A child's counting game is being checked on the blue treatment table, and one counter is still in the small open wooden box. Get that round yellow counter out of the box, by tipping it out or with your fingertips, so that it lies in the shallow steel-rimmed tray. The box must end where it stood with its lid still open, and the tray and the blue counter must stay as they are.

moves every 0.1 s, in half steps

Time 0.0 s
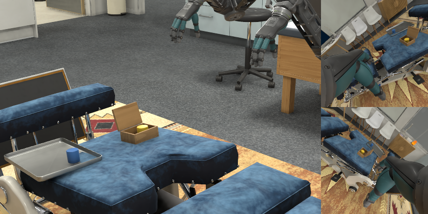C521 R524625764500600500427500431096t515488623i521606624m504606625r487607622e581613854 L581622667500600500573500569096t515512623i521394624m504394625r487393622e661640690

hold
Rm500498500
Ri498500500m500481499r500489501
Ri496500500m500456485r500458494
Ri495500500m502445462r502437467
Rm502460457r503450448
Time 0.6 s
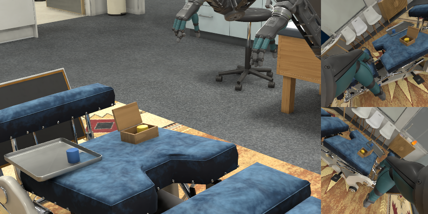C521 R524625764500600500427500431076t515488623i517605624m505552599r488549602e581613854 L581622667500600500573500569096t515512623i521394624m504394625r487393622e661640690

Ri498500500m502483470r502479458
Rr501497480
Rm500499494r500499493
Rm500500495r500500495
B504500501
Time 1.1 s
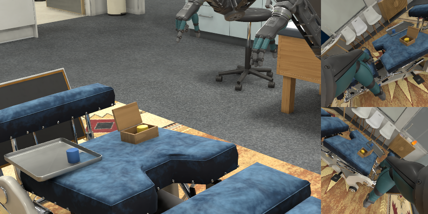C521 R524625764500600500427500431072t515488623i515605624m506543575r490540567e581613854 L581622667500600500573500569096t515512623i521394624m504394625r487393622e661640690

B513500504
B526500507
B538500511
B549499514
B556499516
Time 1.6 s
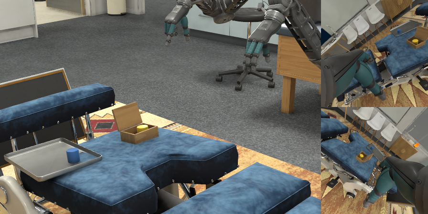C521 R510625747500600500430500429072t515488623i515605624m506543574r490540566e567613841 L571622652500600500570500571096t515512623i521394624m504394625r487393622e651640680

B561498517
B564497518
B563497518
B560496518
B553495516
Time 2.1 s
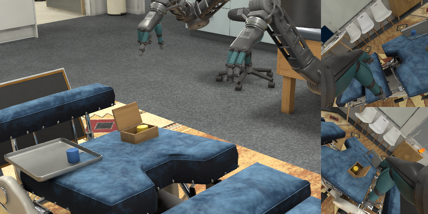C521 R485625714500600500435500424072t515488623i515606624m506543574r490540566e536613812 L553622624500600500565500576096t515512623i521394624m504394625r487393622e631640657

B544495513
B534496510
B522498506
B510499503
hold
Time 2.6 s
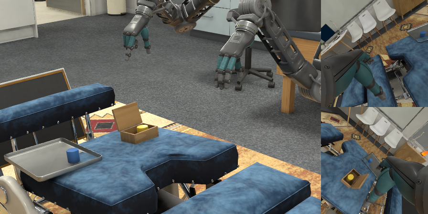C521 R476625701500600500437500422072t515488623i515606624m506543574r490540566e521613798 L545622613500600500563500577096t515512623i521394624m504394625r487393622e621640646

hold
hold
hold
hold
hold
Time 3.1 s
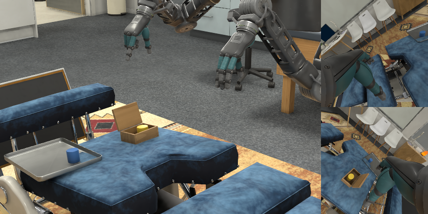C521 R476625702500600500437500422072t515488623i515606624m506543574r490540566e521613799 L546622613500600500563500577096t515512623i521394624m504394625r487393622e621640646

hold
R499520480498494499500t500510502i500490502
R498540456497486497500t500512501i500489501
R498558438494480498500t500513501i500486501
R499570431493476496500t500511500i500489500
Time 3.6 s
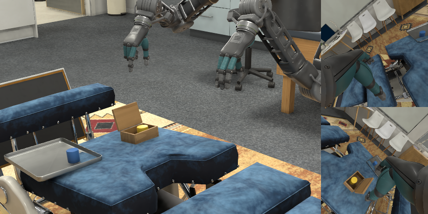C521 R476635692502600497446499416051t515501625i515591625m506543574r490540566e517612796 L546622613500600500563500577096t515512623i521394624m504394625r487393622e621640646

R499580431493476496500t500511500i500488500
R497584434493476496500t500511500i500489500
R498582448491476498500t500509500i500495500
R500574463491478498500t500503500i500497500
R504560480493480496500t500502500
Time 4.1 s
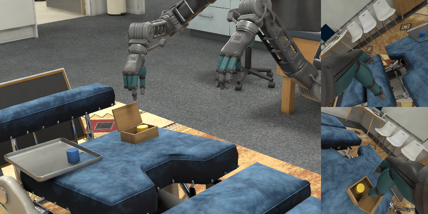C521 R476656678507599492465495406033t515514625i515579626m506543574r490540566e511615789 L546622613500600500563500577096t515512623i521394624m504394625r487393622e621640646

R504544490494484498500i500496500
R501524496496492499500t500510499i500488499m500500498r500500497
Rt500503500i500496500m501500500r500500499
Rt500499500i500504500m500500501
Rm500500501r500500502
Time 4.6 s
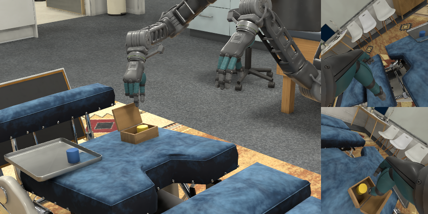C521 R476660677508599490470493405028t515517625i515576625m506543574r490540565e511615789 L546622613500600500563500577096t515512623i521394624m504394625r487393622e621640646

Rr500500501
R500506500
R501534498
R503564497
R504578495
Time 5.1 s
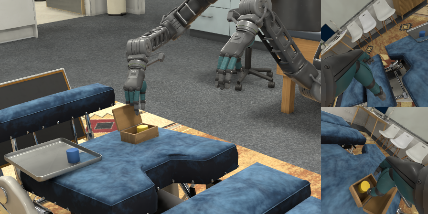C521 R477669676508599491470493405031t515516625i515578625m506543574r490540566e512618788 L546622613500600500563500577096t515512623i521394624m504394625r487393622e621640646

R504578493
R504566493
R504552493
R502536494
R500524497
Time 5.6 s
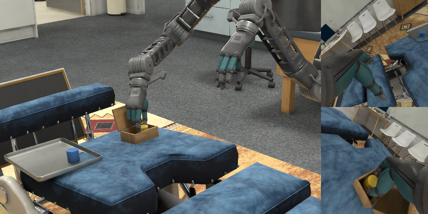C521 R478684675508599490470493405031t515516625i515578625m506543574r490540566e515623784 L546622613500600500563500577096t515512623i521394624m504394625r487393622e621640646

R500512500
hold
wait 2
R500502500t500506500i500495500
hold
Rt500506500i500495500
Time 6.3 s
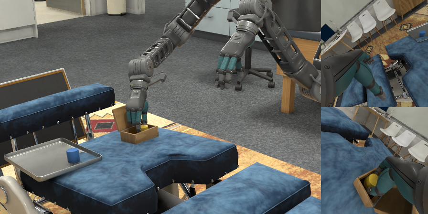C521 R478685675508599490470493405025t515520625i515575625m506543574r490540566e516624783 L546622613500600500563500577096t515512623i521394624m504394625r487393622e621640646

Rt500505500i500495500
Rt500501500i500495500
Rt500502499i500497499
R500496500t500507498i500494498m500500497r500500497
R500490500i500495499
R499478502t501508499i501494499m500500497r500500497
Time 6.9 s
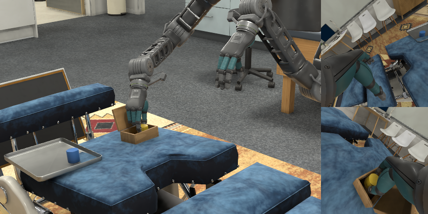C521 R478684675508599490470493405021t515522624i515572625m506543572r490540564e516623784 L546622613500600500563500577096t515512623i521394624m504394625r487393622e621640646

R495462503m500500497r500500497
R493444505i501493499m500500497
R492428506t500506499m500500497r500500497
R488416505e481474513
R485412505m500500497r500501498
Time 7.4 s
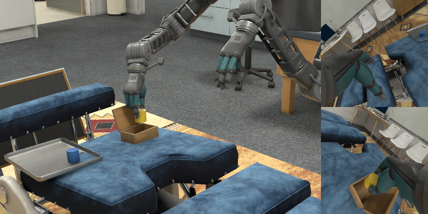C521 R476668676508599490470493405021t515522624i515572625m506543568r490540560e512618787 L546622614500600500563500577096t515512623i521394624m504394625r487393622e621640646

R480420504
R480436504
R487462502m500501499r500501499
hold
hold
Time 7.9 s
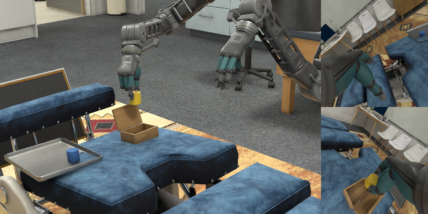C521 R472654677508599490470493405021t515522624i515572625m506544565r490542558e508613788 L546622613500600500563500577096t515512623i521394624m504394625r487393622e621640646

hold
R477504493501506498500
R454510486501514498500
R435514481501520498500
R423518479501522498500
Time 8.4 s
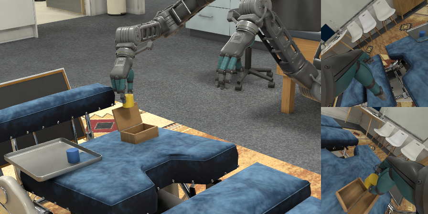C521 R464656674508599491462495408021t515522624i515572625m506544565r490542558e505615783 L546622613500600500563500577096t515512623i521394624m504394625r487393622e621640646

R413518478501524498500
R407520476501524498500
R407524473501524498500
R407526470501524498500
R409526471503524500500
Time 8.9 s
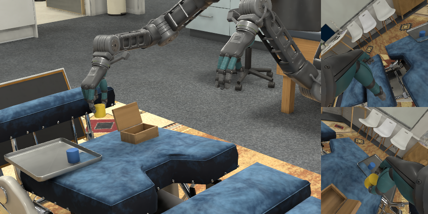C521 R439663667509599490442497418021t515522624i515572625m506544565r490542558e499619767 L546622613500600500563500577096t515512623i521394624m504394625r487393622e621640646

R413528472503524500500
R413534472503524500500
R413540472503524500500
R417550473501524498500
R426560476501524498500
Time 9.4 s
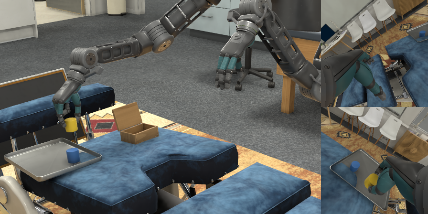C521 R416673660509599490426501433021t515522624i515572625m506544565r490542558e493620744 L546622613500600500563500577096t515512623i521394624m504394625r487393622e621640646

R445562479503524500500
R462560483502524501500
R481554489502520501500
R492544493502514501500
R495530496502508501500
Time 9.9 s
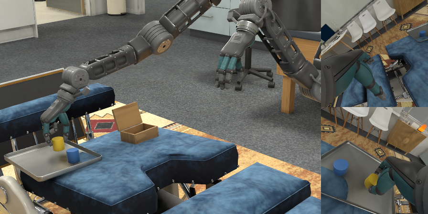C521 R407687655509599490415502448021t515522624i515572625m506544565r490542558e492616726 L546622613500600500563500577096t515512623i521394624m504394625r487393622e621640646

R496518499
R498508499
hold
hold
hold
Rt501505499i500495499
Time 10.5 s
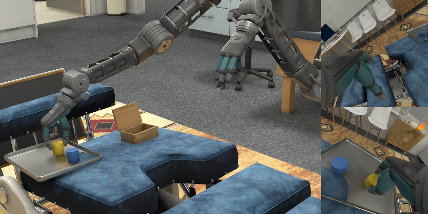C521 R406690655508599490414502449021t515522624i515572625m506544565r490542558e493616724 L546622613500600500563500577096t515512623i521394624m504394625r487393622e621640646

R500498500t500502500i500498500
Rt500499500i500501500
Rt500497500i500503500
R498496499t500495500i500505500
R497490500t500483500i500516500m500499504r500499504
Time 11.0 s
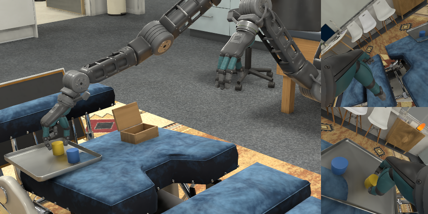C521 R406689655508599491414502449026t515519624i515576625m506544565r490542558e493616724 L546622613500600500563500577096t515512623i521394624m504394625r487393622e621640646

R497476503t500483500i500515500m500500506r500499505
R499464504t500488500m500499507r500499506
R505448507m500500505r500499504
R512434508m500500503
R525428508m500500502r500500502
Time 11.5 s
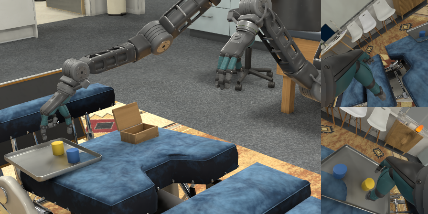C521 R407678656508599490414502449049t515503625i515590625m506543573r490540565e492618732 L546622613500600500563500577096t515512623i521394624m504394625r487393622e621640646

R536426510
R546430511
R552438510
R553452509
R547462506
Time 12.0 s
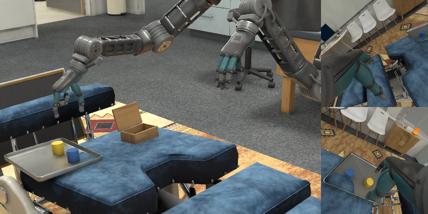C521 R419660659507599490414502449049t515503625i515590625m506543574r490540566e494620746 L546622613500600500563500577096t515512623i521394624m504394625r487393622e621640646

R529480504
hold
hold
R498498499
hold
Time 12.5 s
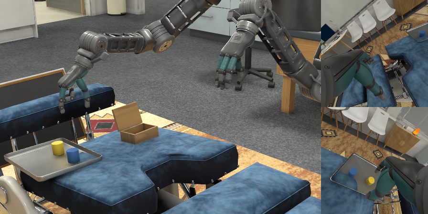C521 R423658659508599490414502449049t515503625i515590625m506543574r490540566e495621748 L546622613500600500563500577096t515512623i521394624m504394625r487393622e621640646

hold
hold
hold
hold
hold
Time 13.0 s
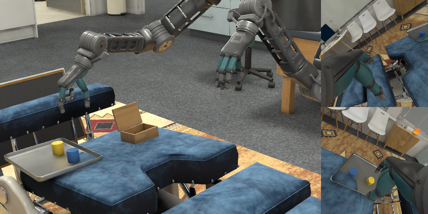C521 R423657659508599491414502449049t515503625i515590625m506543574r490540566e495621748 L546622613500600500563500577096t515512623i521394624m504394625r487393622e621640646

hold
hold
hold
hold
hold
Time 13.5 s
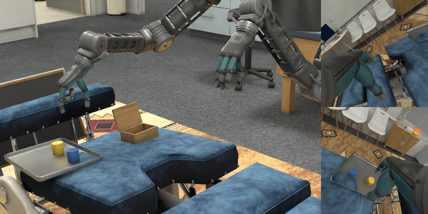C521 R423657659508599491414502449049t515503625i515590625m506543574r490540566e495621748 L546622613500600500563500577096t515512623i521394624m504394625r487393622e621640646

done
